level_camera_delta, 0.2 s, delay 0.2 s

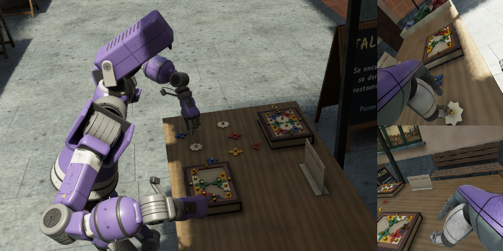R -58 923 1070, -2 70 71, 100 0 2, 15, tips 15 26 124, 15 68 125, 6 44 74, -10 40 66. L -83 1038 1695, 0 100 0, -41 0 91, 12, tips 15 -28 124, 15 -66 125, 7 -43 74, -10 -41 66. Base. Camera 1135, -4 51 86, 100 9 0

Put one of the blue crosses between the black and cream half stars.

R500500500500500500499t500500500i500500500m500500500r500500500 L465518575501514500501t500500500i500500500m500500500r500500500 B500500500
